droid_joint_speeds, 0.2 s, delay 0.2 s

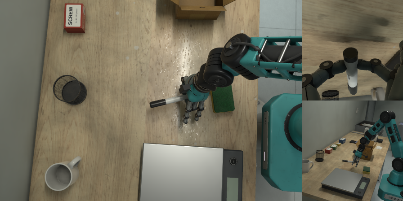R joints 22 25 129 -19 16 -123, 425 -64 68, 26 22 -94, -32 94 13, 11, tips 0 -15 107, 19 69 121, 0 11 109, -19 70 120. Camera 519 59 985, 1 -12 -99, -100 -6 0

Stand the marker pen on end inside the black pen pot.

[-0.03, 0.19, -0.54, -0.13, 0.03, 1.35, 1.00, 0.000, 0.000, 0.000, 0.000, 0.000, 0.000, 0.000, 0.000, 0.000, 0.000, 0.000, 0.000]
